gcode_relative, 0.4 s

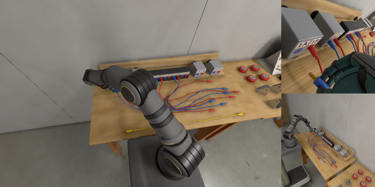R 485 234 936, 4 7 -100, 31 -95 -5, 9, tips 13 30 103, 20 52 105, 5 52 104. Base. Head -9 55. Camera 11 149 1552, 57 -9 -82, -15 -99 0

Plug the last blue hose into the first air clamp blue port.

G91 G1 X31.8 Y-12.5 Z-25.3 A0.7 B0.3 C-12.3 S0.0
